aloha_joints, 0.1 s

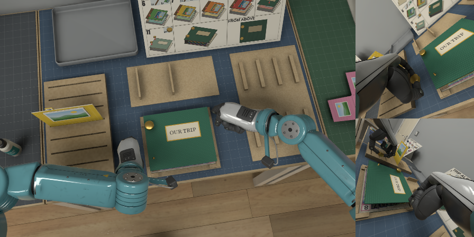R joints 103 78 -103 104 134 -33 -52, 524 -288 81, 14 32 -94, 61 72 33, 0, tips 21 44 80, 18 46 124, 6 43 74. L joints 97 1 -93 105 50 -103 111, 460 -58 63, 0 0 -100, -99 -17 0, 9, tips 17 -30 107, 18 -62 108, 6 -45 63. Torso joints 205. Base. Camera 275 -143 979, 29 -4 -95, -14 -99 0
[1.698, 0.012, -1.623, 1.839, 0.870, -1.803, 1.939, 0.09, 0.017, -0.030, 0.107, 0.018, -0.062, 0.108, 0.006, -0.045, 0.063, 1.794, 1.357, -1.806, 1.815, 2.334, -0.573, -0.909, 0.00, 0.021, 0.044, 0.080, 0.018, 0.046, 0.124, 0.006, 0.043, 0.074, 0.205, 0.000, 0.000, 0.000]

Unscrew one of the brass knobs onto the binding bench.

[1.682, 0.081, -1.652, 1.906, 0.831, -1.751, 1.902, 0.00, 0.017, -0.043, 0.100, 0.020, -0.049, 0.101, 0.006, -0.044, 0.063, 1.795, 1.358, -1.806, 1.816, 2.332, -0.573, -0.908, 0.00, 0.021, 0.044, 0.081, 0.017, 0.047, 0.125, 0.006, 0.043, 0.074, 0.205, 0.000, 0.000, 0.000]
